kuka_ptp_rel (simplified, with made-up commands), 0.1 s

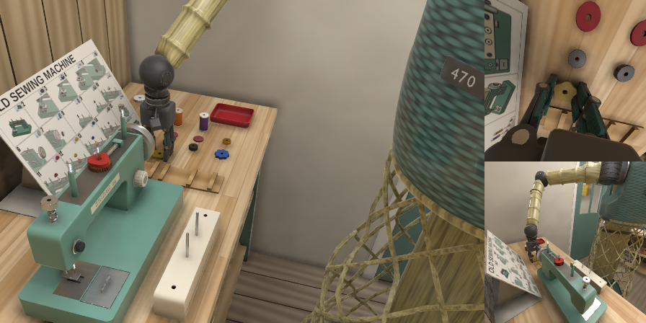R joints 98 99 35 107 71 46 -35, 346 -683 19, 0 0 -100, -77 63 0, 38. Torso joints 846. Base. Camera 634 266 694, -41 -70 -58, -89 45 9

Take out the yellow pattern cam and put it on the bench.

PTP_REL {A1 0.00, A2 -0.04, A3 -0.03, A4 -0.04, A5 0.08, A6 -0.03, A7 -0.03}
GRIP(56.0)
